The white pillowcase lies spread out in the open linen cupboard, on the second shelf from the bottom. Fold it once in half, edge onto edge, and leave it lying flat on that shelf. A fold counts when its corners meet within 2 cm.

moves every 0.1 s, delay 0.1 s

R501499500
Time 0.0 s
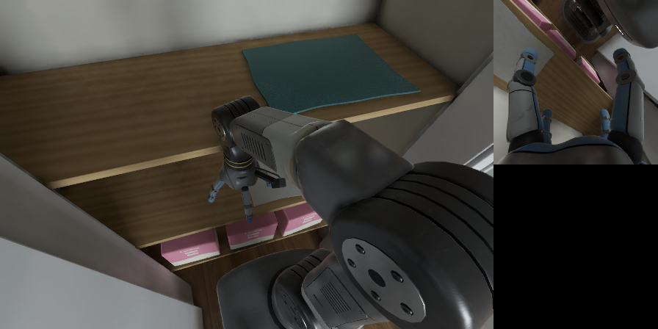C555 R501625312501600499404500472126t500427623i572500623m500572623r428500623e534544259

R501501500
R501504499e500505500
R501509499e500511499
R501514500e500517499
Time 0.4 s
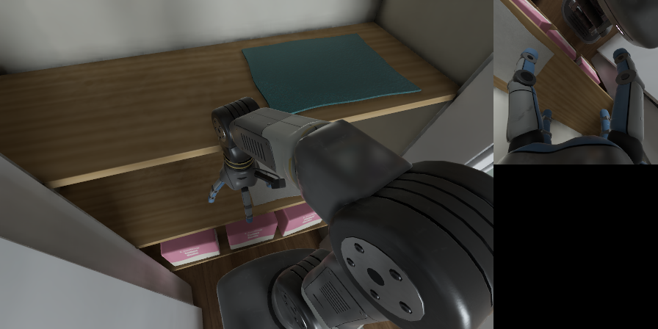C555 R501625312501600499404501472126t500427623i572500623m500572623r428500623e534543259

R501518500e500520500
R501521500e500521500
R501525500e499521501
R501523501e500521501
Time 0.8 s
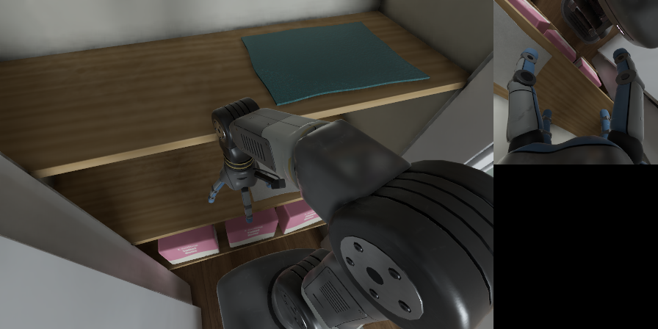C555 R500627313501600499404501472126t500427623i572500623m500572623r428500623e533544260

R501520501e500520500
R500501502
hold
hold
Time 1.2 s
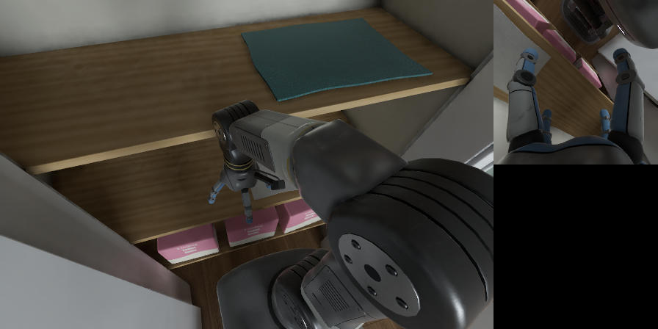C555 R500627313501600499404501472126t500427623i572500623m500572623r428500623e533544261

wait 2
R501499501
Re501503498
hold
Re501507498
Re502509497
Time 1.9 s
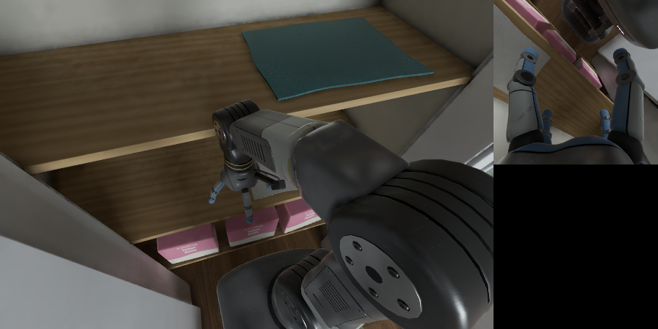C555 R501626312501600499404501472126t500427623i572500623m500572623r428500623e534544260

Re502512497
R500498501e502512497
Re502513497
Re502515496
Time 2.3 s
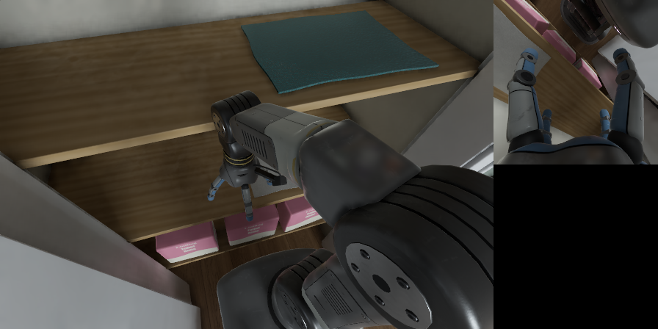C555 R500621312501600499404501472126t500427623i572500623m500572623r428500623e534544258

Re502517497
Re502518497
Re502519497
Re502520497
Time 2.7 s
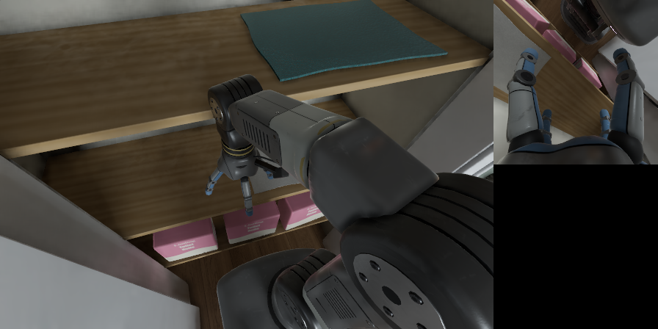C555 R500612312501600499404500472126t500427623i572500623m500572623r428500623e535544257

Re501521498
Re501521499
Re500520500
Re500520500
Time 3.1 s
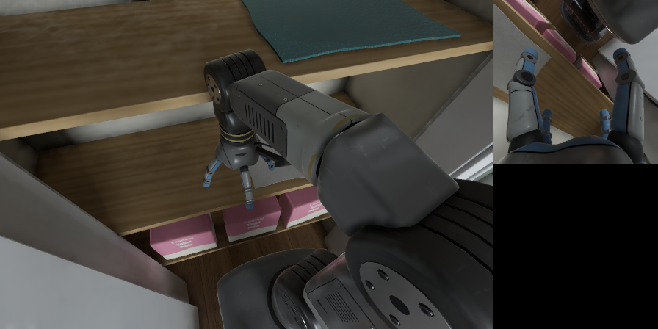C555 R500603312501600499404500472126t500427623i572500623m500572623r428500623e536544256

Re499520501
Re499520501
Re499520502
Re498520503
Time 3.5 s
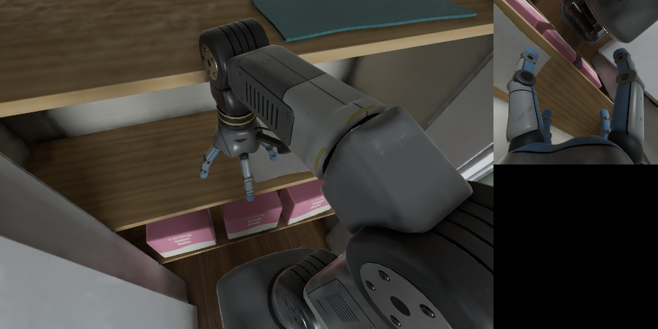C555 R500595312501600499404500472126t500427623i572500623m500572623r428500623e536545256

Re498520503
Re498520504
R501500502e497520504
Re497520505
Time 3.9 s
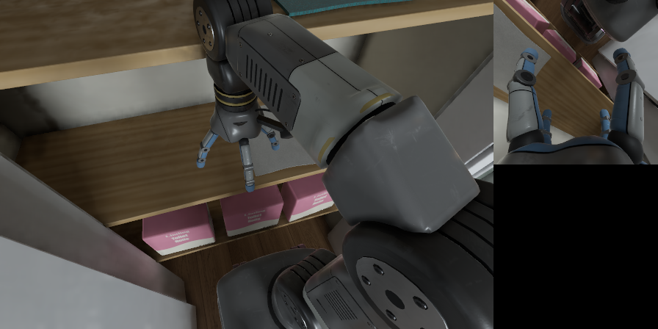C555 R501585312501600499404500472126t500427623i572500623m500572623r428500623e535544257

Re497520505
Re497519505
Re497515505
Re498511504
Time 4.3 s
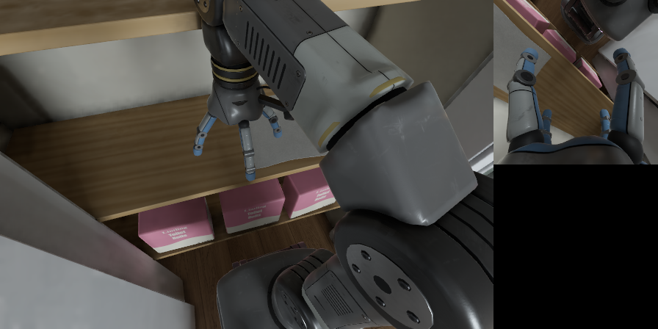C555 R501577312501600499404501472126t500427623i572500623m500572623r428500623e534544260

hold
R500501501e499506502
Re499506502
hold
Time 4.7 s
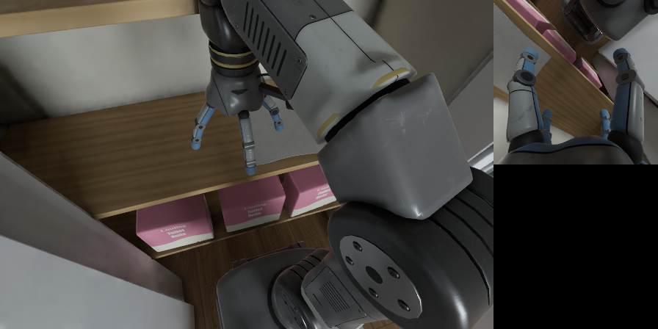C555 R500574312501600499404500472126t500427623i572500623m500572623r428500623e533544260

hold
hold
R506502495t500509500i490500500m500490500r510500500
R513504489t500509502i493500503m500493503r507500503
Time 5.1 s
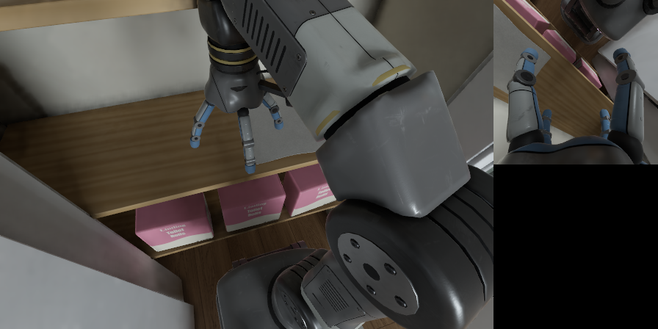C555 R502575310501600499404501472122t500432624i567500624m500567624r433500624e534544259

R521512489t500518504i473500505m500473505r527500505
R527522493500499500500t500502499i498500499m500498499r502500499
R529533498t500498498i499500497m500499497r501500497
R528540504501498500500t500495497i509500496m500509496r491500496
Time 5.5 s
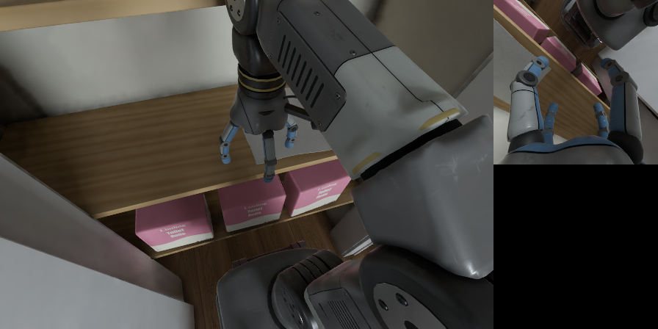C555 R512584308500600499404500471106t500439624i558500625m500558625r442500625e538544249

R528541512t500500499i503500498m500503498r497500498
R527538520501499500500t500512501i484500501m500484501r516500501
R524534530t500528500i461500497m500461497r539500497
R522529538500499499500t500499499i502500499m500502499r498500499
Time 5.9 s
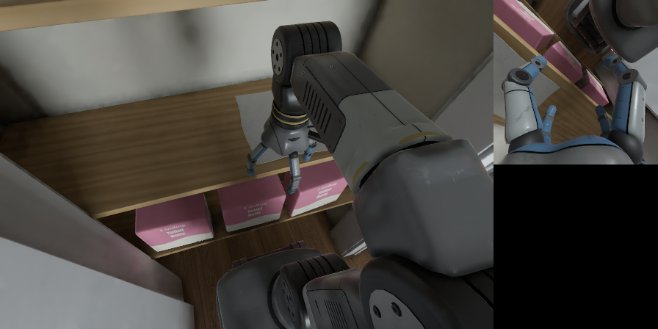C555 R523601317499600500405499469086t500449625i547500625m500547625r453500625e535544251

R521523543
R522518546501499499500
R522515547
R521513547501499500500
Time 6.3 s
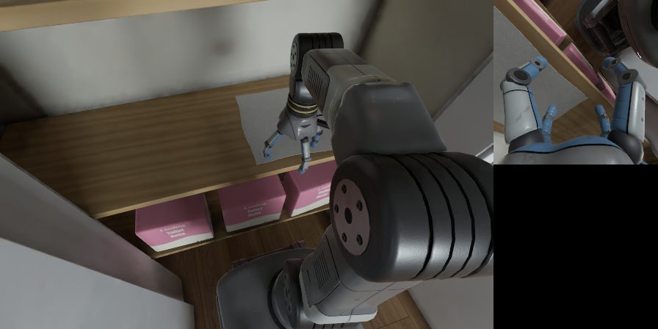C555 R533611339500600499405499468107t500439623i560500623m500560623r440500623e534544270

R520510548501498500500
R518508549
R517507550501499499500
R516506549
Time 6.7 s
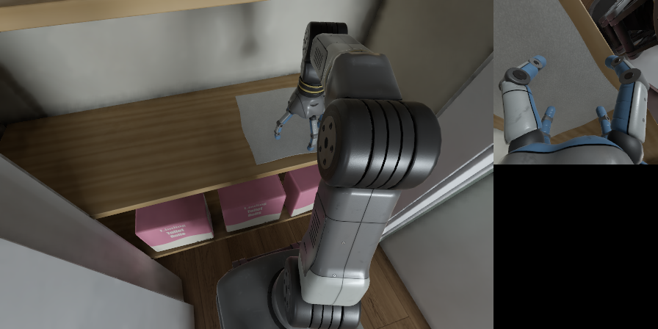C555 R540614357500600499406500466108t500439623i561500623m500561623r439500623e536551291

R513504543501499500500
R510502536
R507500527
R505499518
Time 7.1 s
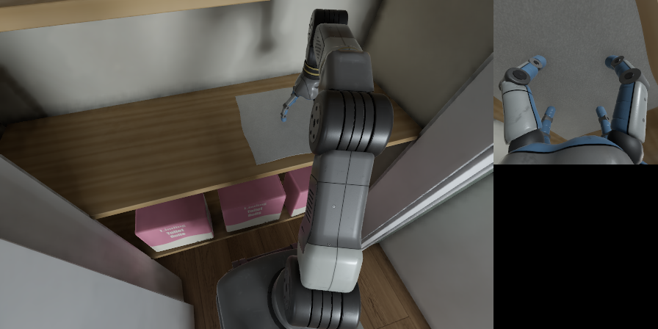C555 R545616374500600499406499465108t500439623i561500623m500561623r439500623e538563306

R502499509
hold
R500499499
hold
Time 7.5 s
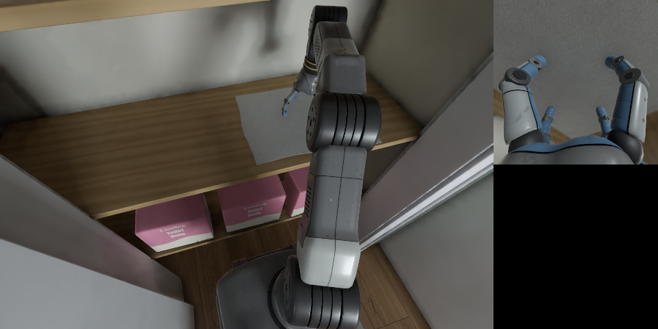C555 R545616376500600500406500465108t500439623i561500623m500561623r439500623e539565309

hold
hold
R501498499
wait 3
R501504501500502500500
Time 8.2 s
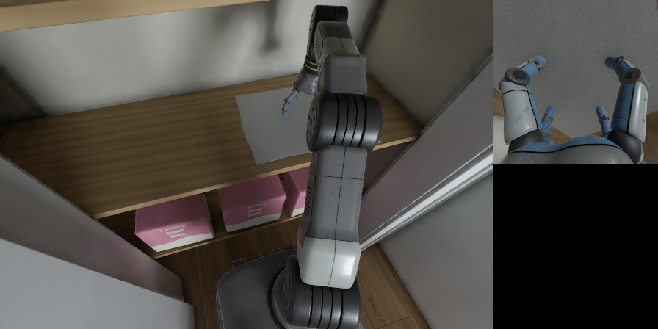C555 R545616376500600500406500466108t500439623i561500623m500561623r439500623e539565309

R502510502500503500500
R502513501500503500500
R502514500
R501511500
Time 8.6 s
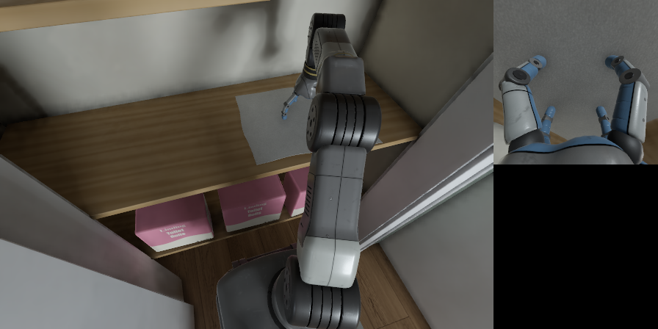C555 R546621377500600500405500469108t500439623i561500623m500561623r439500623e539566309

R500507499
hold
R500504500
hold
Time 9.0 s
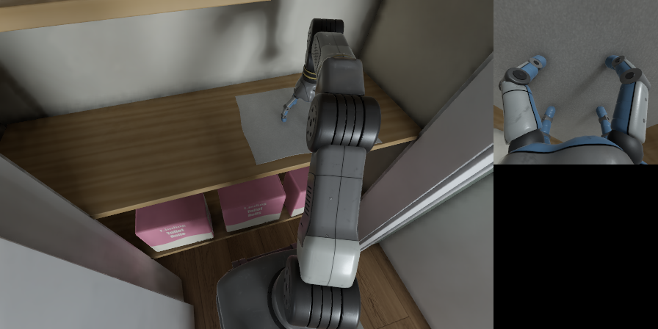C555 R546622377500600499405500469109t500439623i561500623m500561623r439500623e539566310

Ri500500501
Rt500500501
hold
R501504499501501500500m500499501
R504504499501505500500r500500501
R508503499501509500500i500500501
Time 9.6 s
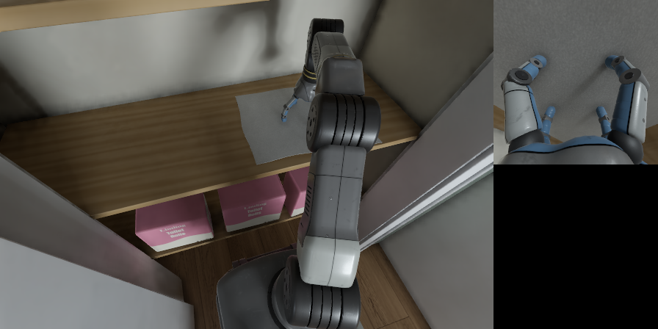C555 R547622377500600499404500473109t500440624i560500623m500562623r439500623e539566310

R511503497501514500500
R514503496501517500500r501500500
R514503495501519501500t500500499
R514503495501519501500
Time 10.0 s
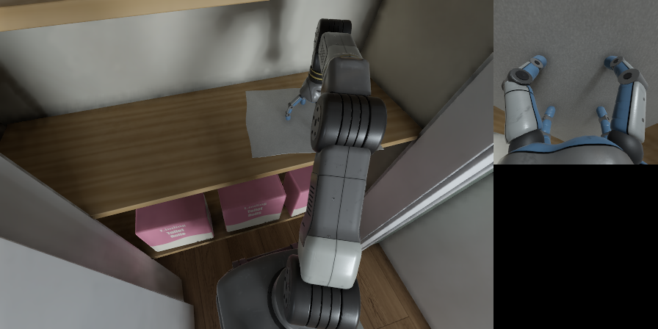C555 R552622375500600499400500499108t500440623i559500624m500561624r439500623e541565309

R513503495501519500500i502500500m500498500
R512503496501519500500m500499500
R512503496501519500500
R511503496501519500500i502500500
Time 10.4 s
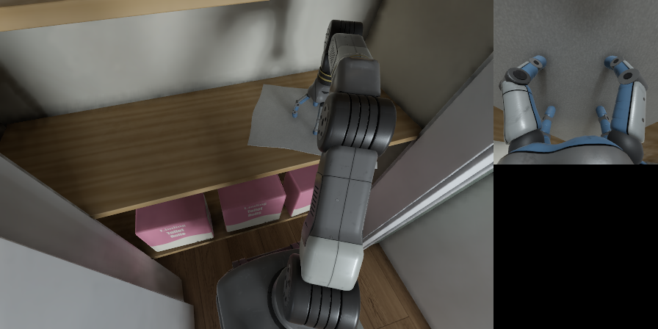C555 R556622374500600499404500527108t500440623i560500623m500561623r439500623e543565308

R510503496501520500500i502500500
R509503496501520499500
R507503497501519499500i502500500
R506503497500519500500r500500499
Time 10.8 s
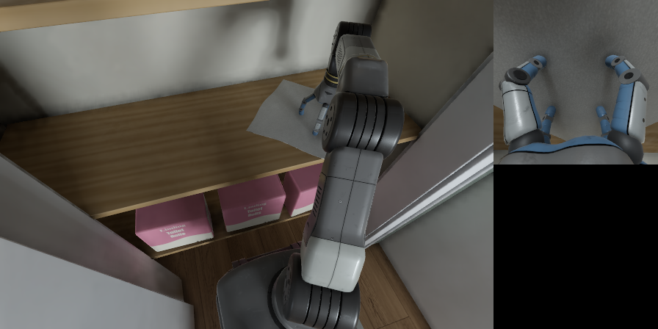C555 R560622372500600500415500553108t500440623i562500623m500561623r440500623e545564307

R506503498500520500500r499500499
R506503498500520500500
R505503498500520500500m500499500
R504503498500520499500t500500501i499500500
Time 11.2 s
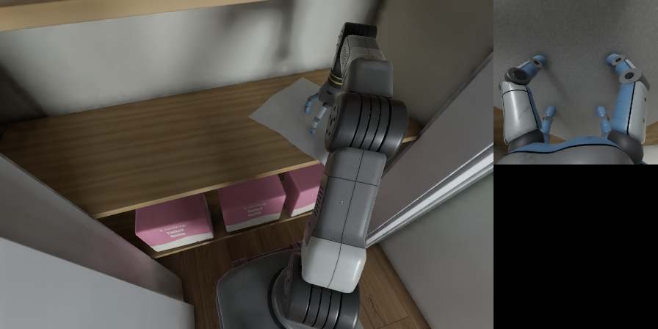C555 R561622372499600499432500573108t500439623i563500623m500561623r440500623e546564306

R504503498500520499500i498500500m500498500r498500500
R503503498500520500500m500498500
R502503498500519500500i497500501
R501503498501518500500
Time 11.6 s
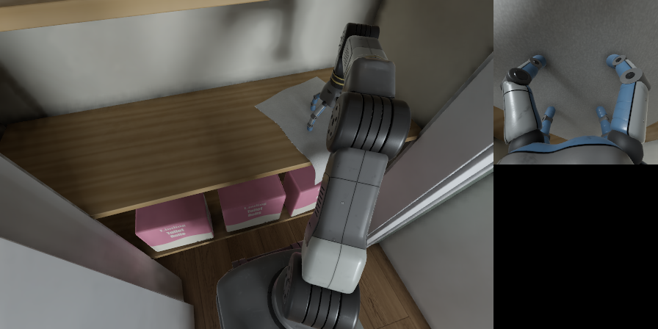C555 R562622371500600499458501591109t500439623i562500623m500561623r439500623e546563306

R501502499501515500500i497500501r500500501
R500503500500512500500
Rm500500501
Rr501500500
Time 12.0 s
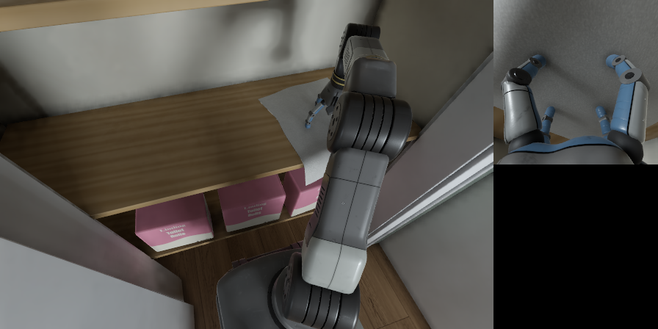C555 R563622371500600499470501595108t500439623i562500623m500560623r438500623e546563306

R500503500501501500500i497500501
Rr502500500
R500503500500501500500t500502500i496500501m500501500r501500500
hold
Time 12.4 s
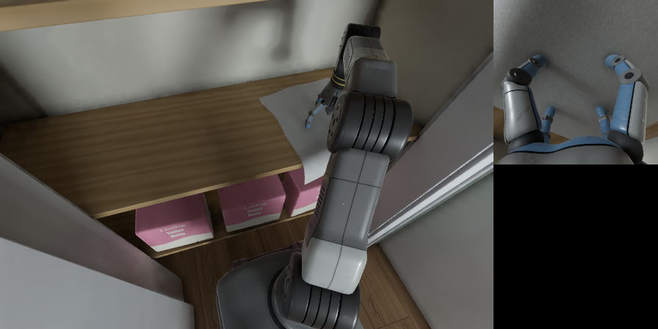C555 R562622371500600500471500596108t500439623i561500623m500560624r439500623e546563305

hold
hold
Rm500500499
Ri496500501
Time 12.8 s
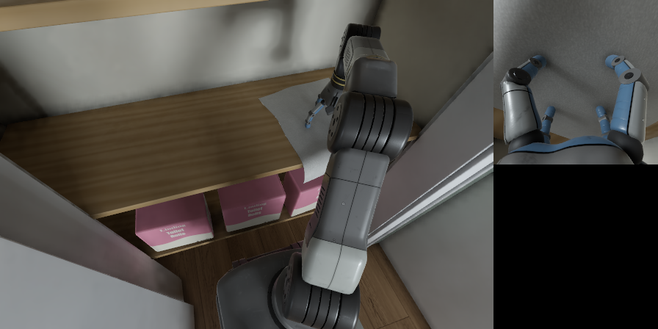C555 R562622371500600500471500596108t500439623i561500623m500561623r439500623e546563305

hold
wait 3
R501503500500504500500i495500501m500500501
R501503500500508500500
R501503500501510500500
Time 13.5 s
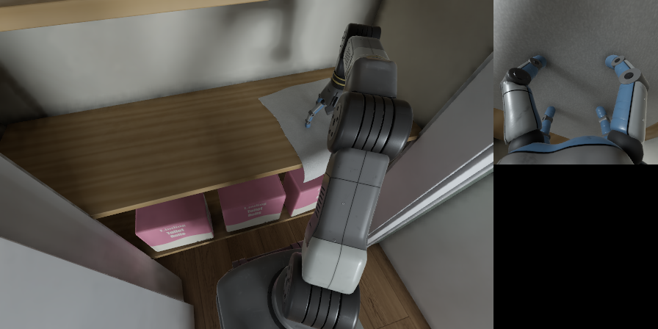C555 R563622370500600499478500597108t500440623i561500623m500561623r439500623e546563305

R502503499501510500500
hold
R501501499
R501494496
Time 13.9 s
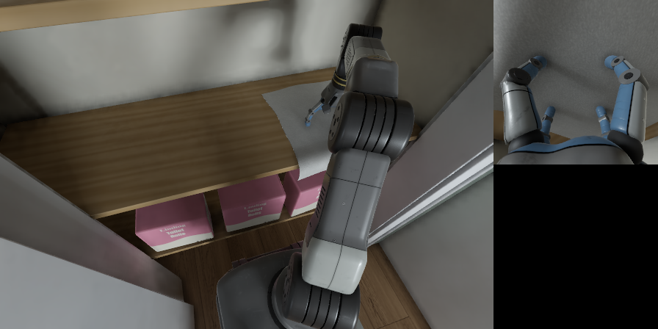C555 R563622370499600500484500599107t500440623i559500624m500561623r439500623e546562305

R503486489
R508484475t500499500i501500500
R513488463i503500499
R518493456501498500500
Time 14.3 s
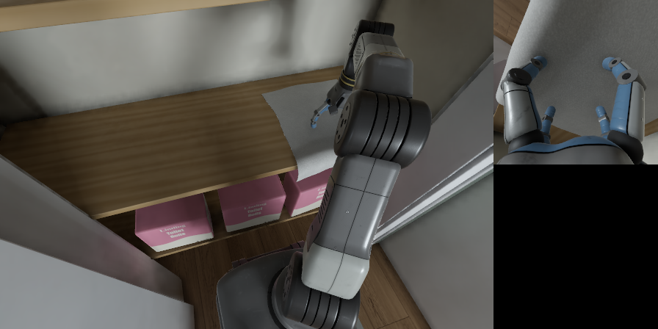C555 R567617358500600501484499599108t500440623i559500624m500561624r440500623e546555296

R522497454503496500500
R524498459504494500500
R523499464503493501500i501500500
R519499473503494501500
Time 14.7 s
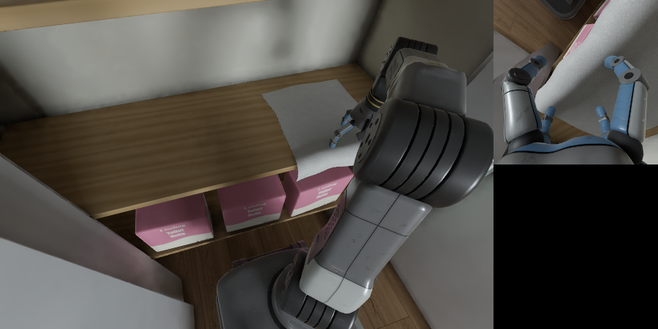C555 R576617342498600506476494597108t500440623i560500623m500561624r440500623e546548281

R515499481502495500500
R508499491
R503499497
R500499500500500500500
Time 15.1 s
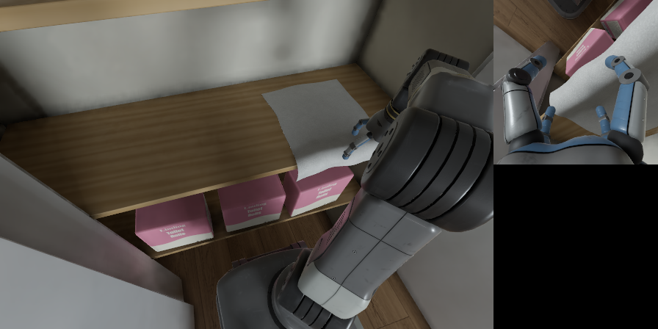C555 R580617337497600508472492596108t500440623i561500623m500561624r440500623e546547277

R500499500
hold
Rt500509500i504500501m500505501r501500500
Rt500530500i511500498m500512497
Rt500530501i517500494m500521492
Rt500526500i517500493m500520491
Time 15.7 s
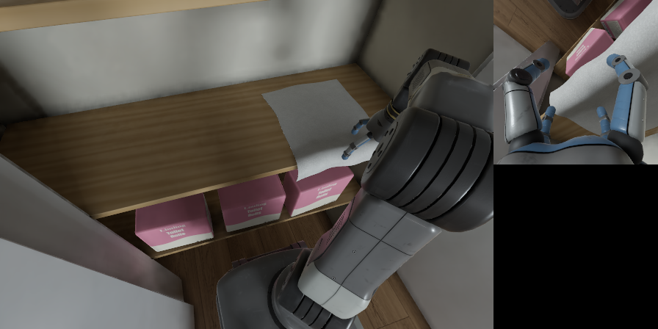C555 R580617338497600508472491595095t500463624i570500622m500571622r440500623e546547277

Rt500517499i514500494m500519490
Rt500511499m500514492
Ri507500497m500510493
Ri506500498m500508495
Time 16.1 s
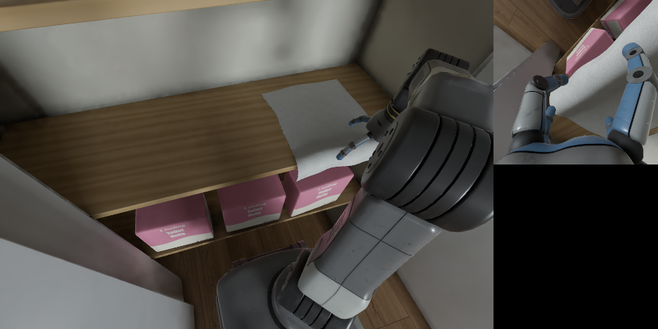C555 R580617338497600508472492595097t500479623i583500616m500589612r440500623e546547277

Ri505500498m500506496
Ri505500498m500506496
hold
hold
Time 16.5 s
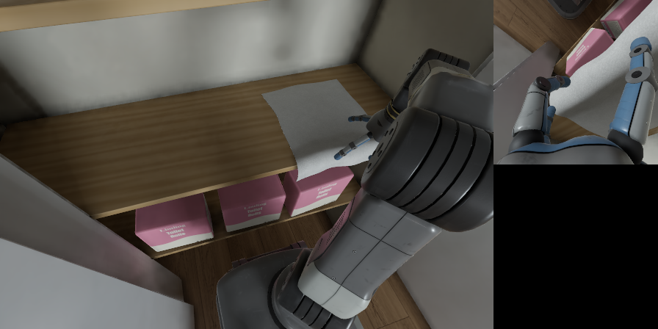C555 R580617338497600508472492595103t500480623i591500613m500597607r440500623e546547277

R501501497504500501500t500501499
R502503494508500502500
R502505491512500503500
R502508491514500504500
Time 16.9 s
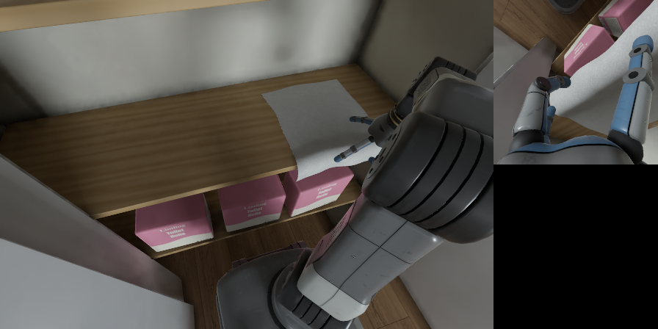C555 R580619335493597522472477593103t500481622i591500613m500597607r440500623e544546273

R503510491515500505500
R503511491517500505500
R502511493517500505500
R502513495516500505500
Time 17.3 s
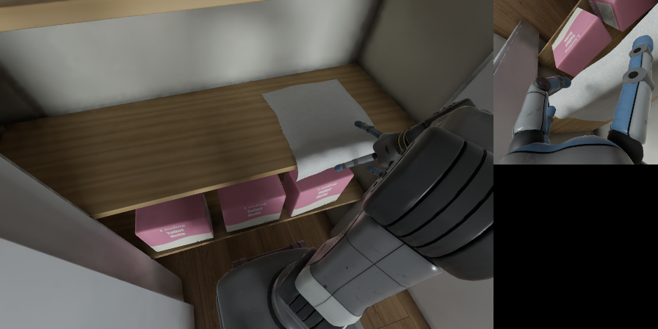C555 R581624333486588546475452584103t500481622i591500613m500597607r440500623e543545267

R502514497516500504500
R501515497517500504500
R500517498517500505500
R500518499516500505500
